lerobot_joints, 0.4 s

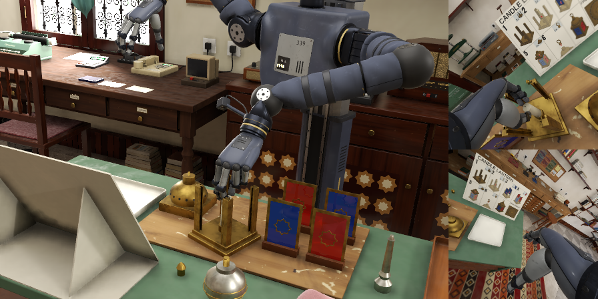R joints -13 136 28 121 102 -50 56, 473 -243 1155, 0 0 -100, 100 0 0, 96, tips 15 -12 123, 21 106 124, 4 106 125, -13 107 122, -28 104 102. L joints 98 45 -114 102 51 -59 86, 606 211 924, 6 -3 -100, -98 -20 -5, 18, tips 14 -29 124, 24 -63 126, 6 -62 125, -10 -43 56, -22 -41 51. Torso joints 678. Base. Camera 1367 899 1433, -68 -63 -37, -69 72 4
{"right_j1.pos": -13.0, "right_j2.pos": 135.8, "right_j3.pos": 27.7, "right_j4.pos": 120.7, "right_j5.pos": 102.1, "right_j6.pos": -50.5, "right_j7.pos": 56.4, "right_grip.pos": 100, "right_thumb_x.pos": 15.0, "right_thumb_y.pos": -11.9, "right_thumb_z.pos": 123.1, "right_index_x.pos": 21.1, "right_index_y.pos": 105.6, "right_index_z.pos": 124.2, "right_middle_x.pos": 4.0, "right_middle_y.pos": 106.2, "right_middle_z.pos": 125.3, "right_ring_x.pos": -12.5, "right_ring_y.pos": 106.7, "right_ring_z.pos": 121.6, "right_little_x.pos": -28.1, "right_little_y.pos": 104.3, "right_little_z.pos": 102.2, "left_j1.pos": 98.5, "left_j2.pos": 44.7, "left_j3.pos": -113.8, "left_j4.pos": 102.2, "left_j5.pos": 50.6, "left_j6.pos": -59.4, "left_j7.pos": 86.1, "left_grip.pos": 19, "left_thumb_x.pos": 14.2, "left_thumb_y.pos": -29.1, "left_thumb_z.pos": 124.5, "left_index_x.pos": 23.8, "left_index_y.pos": -62.6, "left_index_z.pos": 126.2, "left_middle_x.pos": 5.7, "left_middle_y.pos": -62.3, "left_middle_z.pos": 124.6, "left_ring_x.pos": -9.7, "left_ring_y.pos": -43.3, "left_ring_z.pos": 55.7, "left_little_x.pos": -21.7, "left_little_y.pos": -41.5, "left_little_z.pos": 51.1, "t1.pos": 678.0, "forward.pos": 0.0, "left.pos": 0.0, "turn_left.pos": 0.0}

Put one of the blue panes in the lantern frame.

{"right_j1.pos": -13.0, "right_j2.pos": 135.9, "right_j3.pos": 27.8, "right_j4.pos": 120.8, "right_j5.pos": 102.0, "right_j6.pos": -50.4, "right_j7.pos": 56.7, "right_grip.pos": 100, "right_thumb_x.pos": 14.9, "right_thumb_y.pos": -11.9, "right_thumb_z.pos": 123.1, "right_index_x.pos": 21.1, "right_index_y.pos": 105.6, "right_index_z.pos": 124.3, "right_middle_x.pos": 3.9, "right_middle_y.pos": 106.2, "right_middle_z.pos": 125.3, "right_ring_x.pos": -12.6, "right_ring_y.pos": 106.7, "right_ring_z.pos": 121.6, "right_little_x.pos": -28.2, "right_little_y.pos": 104.3, "right_little_z.pos": 102.2, "left_j1.pos": 104.4, "left_j2.pos": 51.7, "left_j3.pos": -112.2, "left_j4.pos": 106.4, "left_j5.pos": 57.3, "left_j6.pos": -64.9, "left_j7.pos": 80.5, "left_grip.pos": 27, "left_thumb_x.pos": 14.7, "left_thumb_y.pos": -25.9, "left_thumb_z.pos": 124.5, "left_index_x.pos": 23.8, "left_index_y.pos": -67.3, "left_index_z.pos": 125.1, "left_middle_x.pos": 5.7, "left_middle_y.pos": -66.6, "left_middle_z.pos": 124.9, "left_ring_x.pos": -9.6, "left_ring_y.pos": -41.2, "left_ring_z.pos": 63.0, "left_little_x.pos": -20.7, "left_little_y.pos": -39.5, "left_little_z.pos": 57.4, "t1.pos": 679.0, "forward.pos": -0.1, "left.pos": 0.0, "turn_left.pos": 0.0}
